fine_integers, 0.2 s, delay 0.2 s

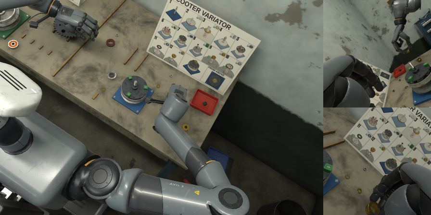R 496 -217 140, 0 0 -100, 98 18 0, 16, tips 17 29 123, 25 63 125, 6 60 125, -14 43 56. L 519 190 186, 16 -51 -84, -25 81 -54, 31, tips 17 -23 123, 26 -70 124, 6 -71 125, -15 -71 121. Base. Camera 23 -277 1106, 41 7 -91, 52 -84 17
49649,-21716,13977,20074,24157,-29,1593,1653,2927,12332,2500,6347,12464,560,5993,12490,-1354,4259,5605,51907,18963,18602,-4382,29031,-8466,3120,1682,-2276,12348,2566,-7036,12440,560,-7056,12481,-1474,-7109,12110,0,0,0

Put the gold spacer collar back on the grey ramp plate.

49673,-15613,15685,20059,24171,-31,93,1753,3927,12132,2501,5863,12276,560,5518,12299,-1344,4263,5596,51912,18982,18593,-4383,29030,-8471,3074,1672,-2280,12351,2583,-6977,12430,560,-7038,12475,-1509,-7101,12114,-3,0,0
